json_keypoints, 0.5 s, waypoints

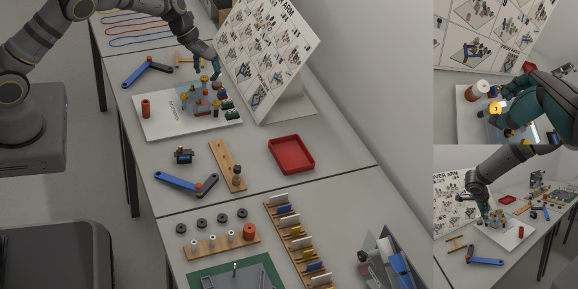R 579 168 82, 0 1 -100, 78 -63 -1, 37, tips 13 14 104, 17 64 105, 4 64 105. Camera 353 -1159 1134, 14 69 -71, 99 -16 4
{"arm": {"points": [578.8, 166.2, 202.4, 556.5, 185.6, 82.6, 600.8, 149.5, 82.2], "thumb": [12.6, 14.3, 104.5], "index": [17.5, 63.9, 105.0], "middle": [3.8, 64.2, 105.1]}}

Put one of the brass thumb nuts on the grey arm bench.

{"arm": {"points": [577.1, 168.5, 187.0, 559.6, 191.2, 67.1, 594.5, 146.2, 66.9], "thumb": [12.5, 14.8, 104.5]}}
